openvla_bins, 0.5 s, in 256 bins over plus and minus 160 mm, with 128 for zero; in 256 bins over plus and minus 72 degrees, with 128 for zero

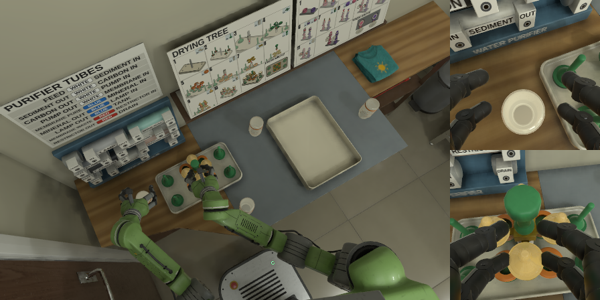R -99 89 1247, -28 -38 88, 92 -38 13, 26, tips 18 -23 147, 18 19 146, -18 23 146, -18 -23 147. L -322 164 1255, -7 -39 92, 99 -10 3, 70, tips 18 43 147, 18 -43 146, -18 -43 146, -18 43 146. Base. Camera 1397, -1 -33 -95

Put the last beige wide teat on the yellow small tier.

130 130 135 128 128 128 59 128 128 128 128 128 128 128 128 128 128 128 128 128 128 128 128 128 128 142 128 128 128 128 128 128 128 128 128 128 128 128 128 128 128
